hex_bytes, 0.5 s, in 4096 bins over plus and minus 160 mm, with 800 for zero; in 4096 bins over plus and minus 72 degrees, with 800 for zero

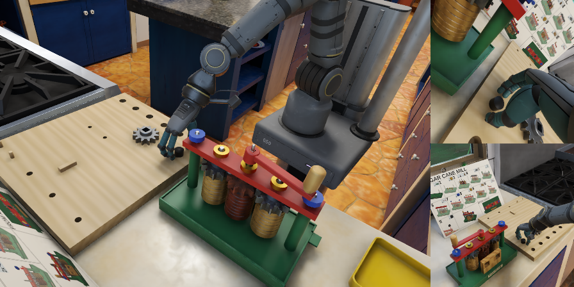R -33 431 523, 0 100 0, -67 0 -74, 40, tips 13 13 104, 18 65 105, 3 66 105. Base. Camera 471, 7 61 79, 99 -11 0

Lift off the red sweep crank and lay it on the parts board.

7F98104A6800800800805800800800800811800800800800800800800
